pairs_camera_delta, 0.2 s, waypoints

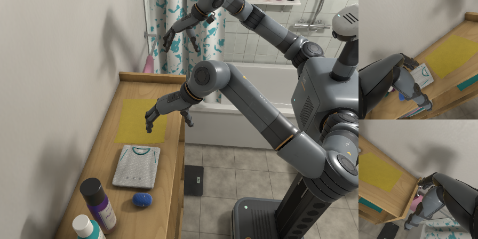R 10 -275 1012, 1 70 71, -100 -7 7, 96, tips 17 -13 122, 29 106 124, 6 107 125, -18 107 121. L -26 9 791, 1 69 73, 100 5 -7, 96, tips 17 13 122, 29 -106 123, 6 -107 125, -18 -107 121. Camera 724, 0 -70 -71

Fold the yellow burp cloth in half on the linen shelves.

R: position x=+1 y=+0 z=-1 | L: position x=-4 y=-5 z=+4 rotation rx=-1.8 ry=-0.8 rz=+0.7
